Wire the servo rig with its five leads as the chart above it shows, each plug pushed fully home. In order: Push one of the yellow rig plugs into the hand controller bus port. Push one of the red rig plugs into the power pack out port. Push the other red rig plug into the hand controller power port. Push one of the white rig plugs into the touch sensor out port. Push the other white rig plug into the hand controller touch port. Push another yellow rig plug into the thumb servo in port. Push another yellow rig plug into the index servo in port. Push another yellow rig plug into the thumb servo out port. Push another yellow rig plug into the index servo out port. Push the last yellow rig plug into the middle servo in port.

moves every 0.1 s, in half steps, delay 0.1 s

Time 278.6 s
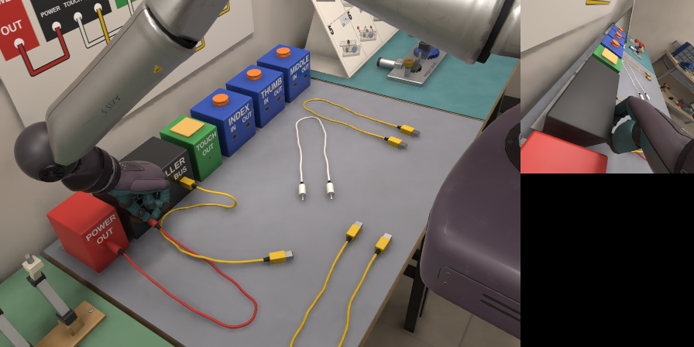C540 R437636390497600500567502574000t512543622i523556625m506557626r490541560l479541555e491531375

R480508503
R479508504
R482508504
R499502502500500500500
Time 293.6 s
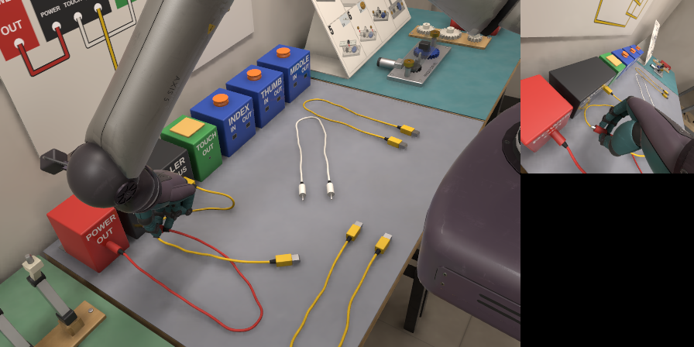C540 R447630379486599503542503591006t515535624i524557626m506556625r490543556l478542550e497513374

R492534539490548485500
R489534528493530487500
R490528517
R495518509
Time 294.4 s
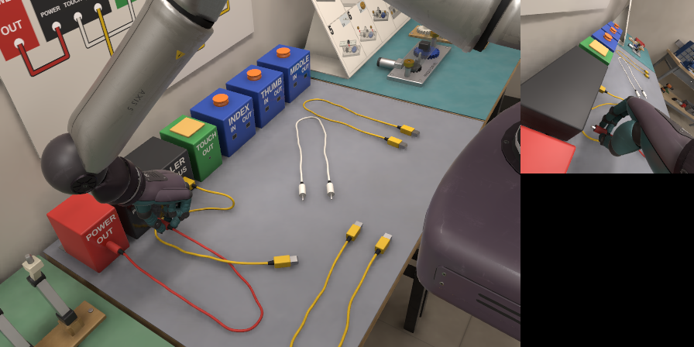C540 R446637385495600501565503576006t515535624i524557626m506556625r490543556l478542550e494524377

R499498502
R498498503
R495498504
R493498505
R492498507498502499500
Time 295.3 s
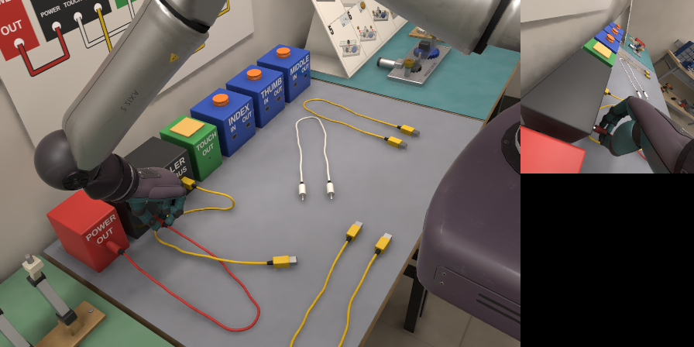C540 R443637387495600501566503575006t515535624i524557626m506556625r490543556l478542550e494526377

R489498508
R492498507
R495498504
R497498505
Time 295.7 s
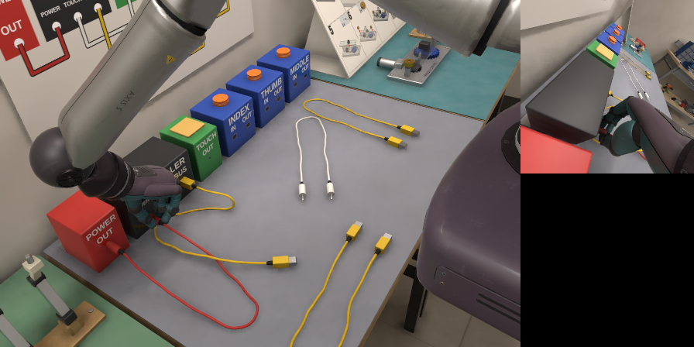C540 R441637388495600501566503575006t515535624i524557626m506556625r490543556l478542550e493527377

R498498503
R498498503
R498498503
R498498503
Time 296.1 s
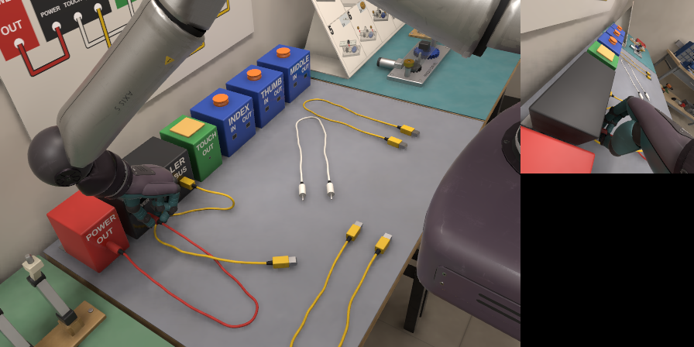C540 R441637388495600501566503575006t514535624i524557626m506556625r490543556l478542550e493527377

R498500503
hold
R498498503
hold
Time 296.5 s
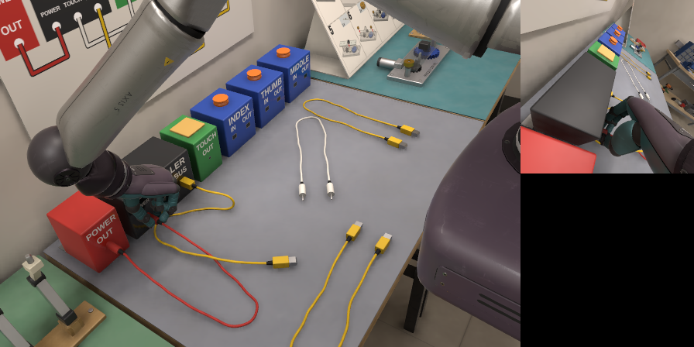C540 R441637388495600501566503575006t514535624i524557626m506556625r490543556l478542550e493528377

hold
R503498499
hold
hold
hold
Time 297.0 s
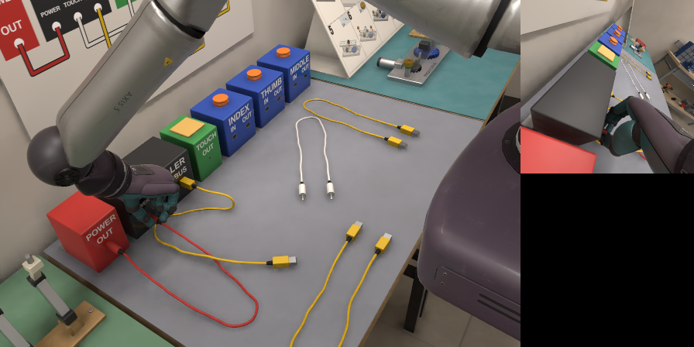C540 R441637388495600501566503575006t514535624i524557626m506556625r490543556l478542550e493528377

hold
hold
R502498501
R501498503
hold
R498500503
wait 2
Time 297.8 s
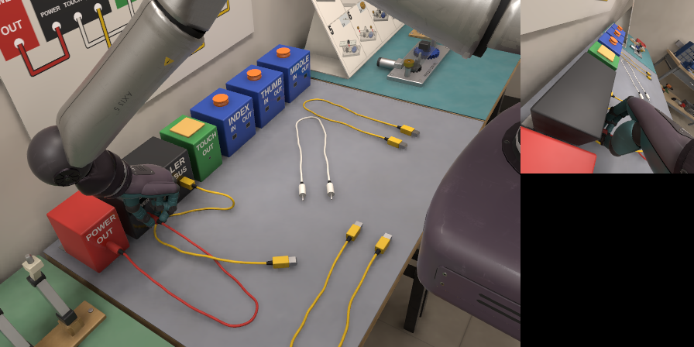C540 R440637389495600501566503575006t514536624i524557626m506556625r490543556l478542550e493528377

R498498503
hold
hold
hold
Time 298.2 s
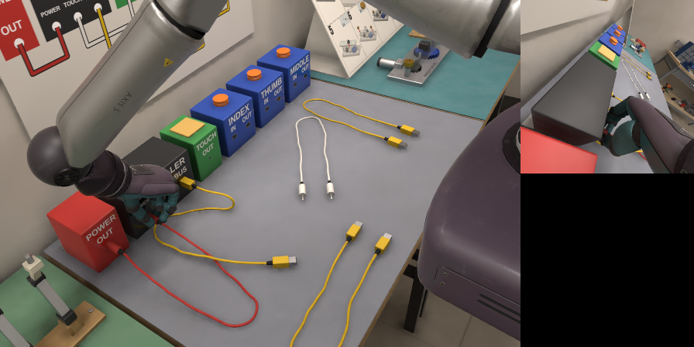C540 R440637389495600500566503575006t514536624i524556626m506557625r490543556l478542550e493528377

Rt505515495m500492496
hold
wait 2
R496496503
hold
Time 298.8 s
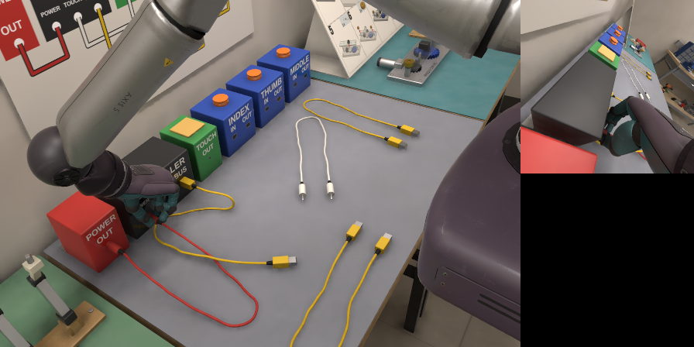C540 R440637389496600500566503575006t514535624i524556626m507556625r490543556l478542550e493528377

R495494502
hold
hold
hold
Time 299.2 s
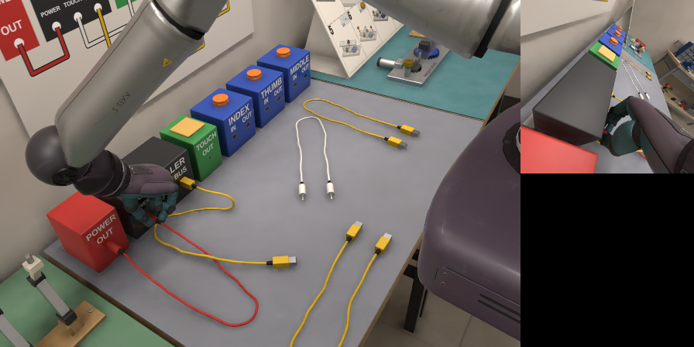C540 R440637389496600500566503575006t515535624i524557626m507556625r490543556l478542550e493528377

R496496503
hold
hold
hold
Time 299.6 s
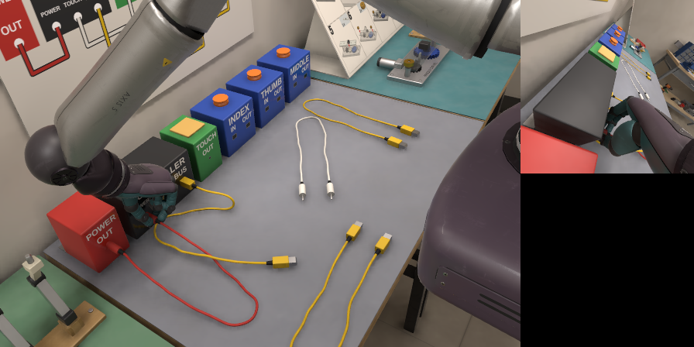C540 R440637389496600500566503575006t515535624i524557626m506556625r490543556l478542550e493528377

Rt504520493i498488496m499491496
R494496503t505521492i498488495m499490495
R491496504
R487496507
R486496508
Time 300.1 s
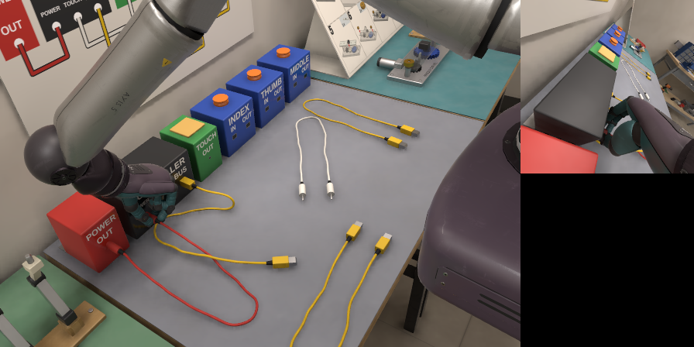C540 R440637389496600500566502575006t515536624i524557626m506556625r490543556l478542550e493529377

R483496509
R483494509
R483494509
R484494507
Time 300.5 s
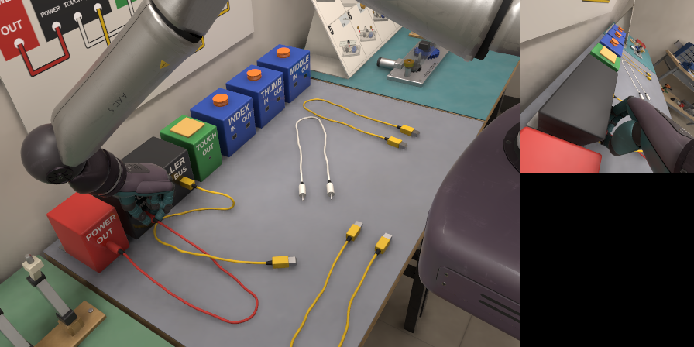C540 R439637389496600500566502575006t514536624i524557626m506556625r490543556l478542550e492530376

R482494508
R480494507t503520492
R502500501500500500500
R503498499501500503500
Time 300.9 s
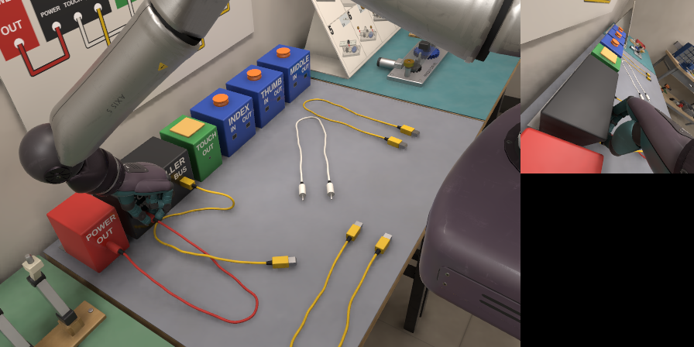C540 R438637389497600500566502575005t513537623i524557626m506557625r490543556l478542550e492530376

hold
hold
hold
hold
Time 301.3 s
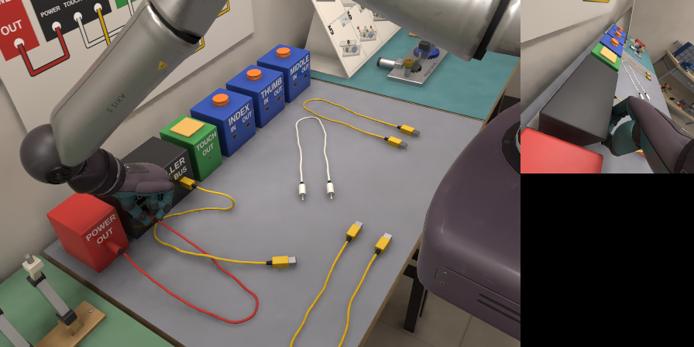C540 R439637389496600500567502575005t513537624i524557626m506557625r490543556l478542550e492529377

hold
R502496501501498503500
R503496499
R505496498
R505496498
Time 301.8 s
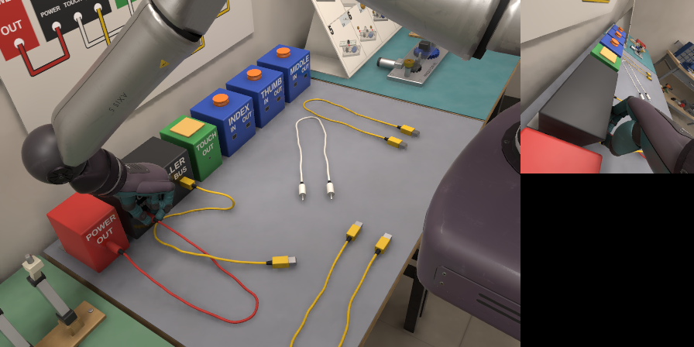C540 R439637389495600501566502575005t514537624i524557626m506557625r490543556l478542550e493529377

R505496498
R505496498
Rm499491496
Rm499490495
hold
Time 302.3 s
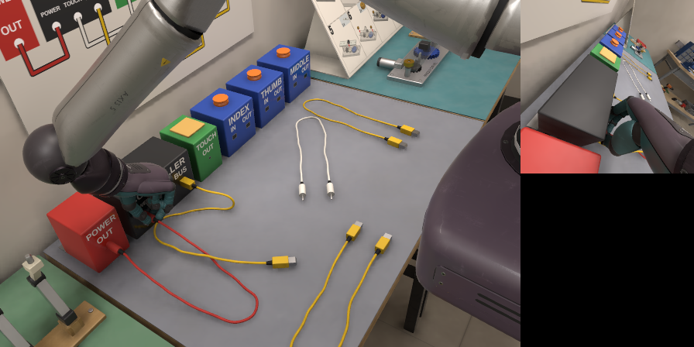C540 R439636389495600501566503575005t514536624i525557626m506556625r490543556l478542550e493528377

hold
R503498499
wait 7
Rt503519493
R504498500t502512495i498494497m500496497r500499502l500499501
R507496499t501499499i500503499m501505499r500498506l501498506
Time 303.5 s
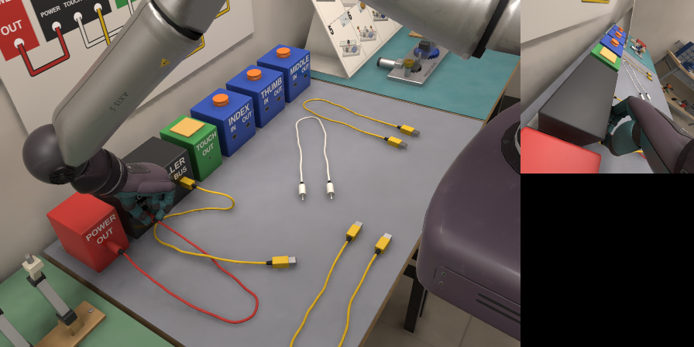C540 R439637389495600501566503575006t514536624i524557626m506557625r490543556l478542551e493528377

Rt501491501i500509500m501510501r500499506l501497506
Rt500490501i500509500m500510501r500499504l501499506
Ri499507500m500506501r500500502
Rt500497500i499502500r500500502l500500502
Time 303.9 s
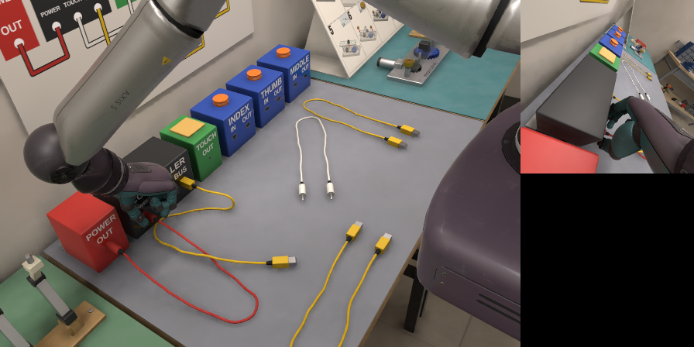C540 R439636389495600501566503575025t515527624i524567625m506567625r490541563l479539558e493528377

Rr500500502l500500502
Rr500500502
R503494499
R505488498r500499501
R513476493t500501500r500499501
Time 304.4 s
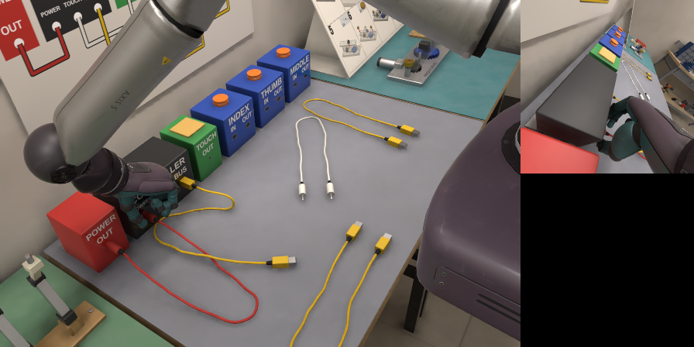C540 R439636389495600501566503575026t515526624i523567625m506567625r490541565l479539560e493527377

R523462488
R538450482501496503500
R553442479504488505500
R571446484509472509500
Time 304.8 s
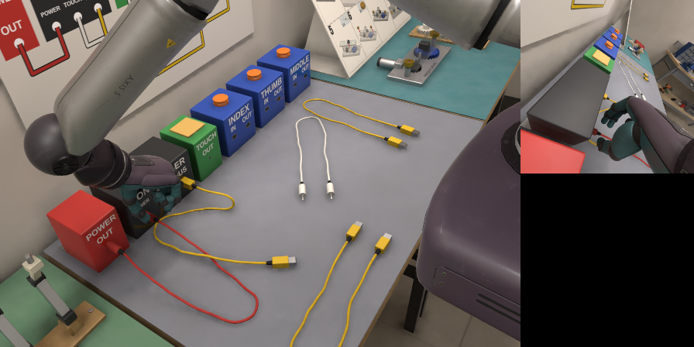C540 R444630387494600501565503576025t515527624i523567625m506567625r490540566l479539560e496520378

R584456494515456515500
R592472512523436520500
R596486526530422524500
R598496534535410519500
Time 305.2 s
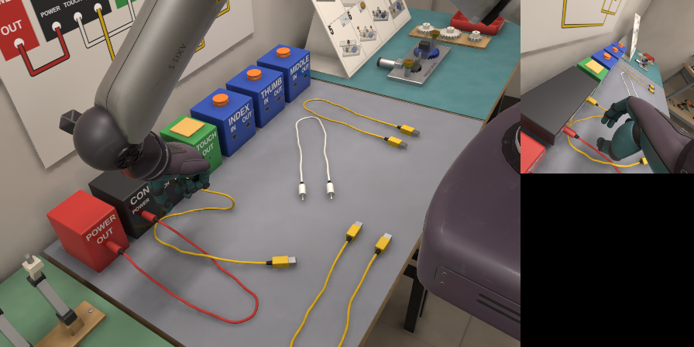C540 R455624388483598509540498592025t515527624i523567625m506567625r490540566l479539560e504504377

R599500539536404513500
R599502539536400502500e521474500
R598502541536398493500e521490521
R596500542534398485500
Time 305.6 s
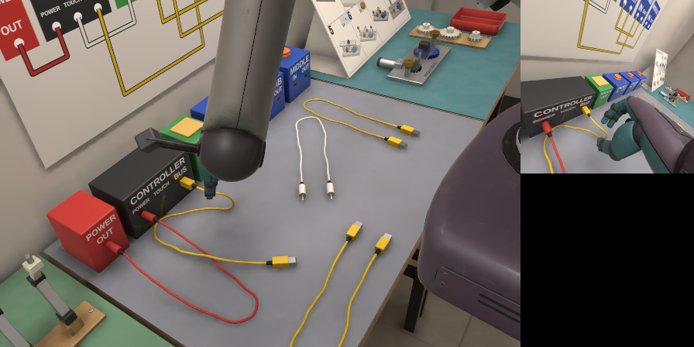C540 R470624395473595517491480597025t515527624i523567625m506567625r490540566l479539560e508498376

R594500541532396479500
R593502543528396474500
R591508542520398468500
R588512544512398463500
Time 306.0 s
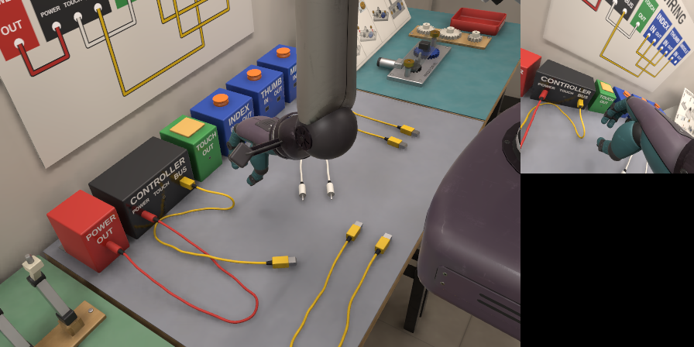C540 R484625402476595518439471574025t515527624i523567625m506567625r490540566l479539560e514497383

R585518545502400460500
R580524545493406459500
R577530543487414458500e621482574
R566534541486426463500e614498575
